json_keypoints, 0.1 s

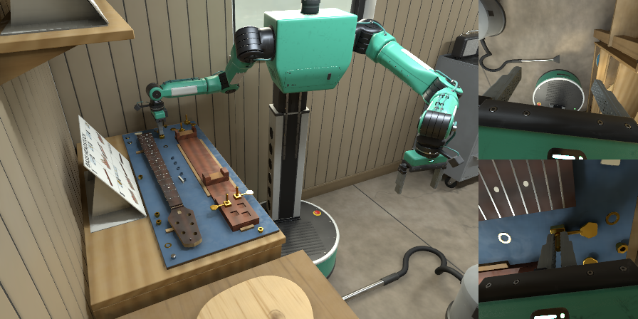R -161 -654 49, 0 0 -100, -97 -23 0, 8. L 702 131 197, 0 0 -100, 0 -100 0, 110. Base. Camera 1442 -556 833, -84 16 -52, 19 98 -2
{"right": {"points": [-161.1, -653.4, 169.2, -147.8, -650.3, 49.2, -175.2, -656.8, 49.3]}, "left": {"points": [702.0, 130.5, 317.2, 701.8, 65.6, 197.2, 701.6, 195.6, 197.3]}, "base": [0.0, 0.0, 0.000]}

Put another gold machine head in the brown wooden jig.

{"right": {"points": [-161.1, -652.6, 171.6, -151.6, -650.7, 51.6, -171.1, -655.3, 51.6]}, "left": {"points": [702.0, 130.5, 317.1, 701.9, 65.5, 197.1, 701.7, 195.5, 197.1]}}
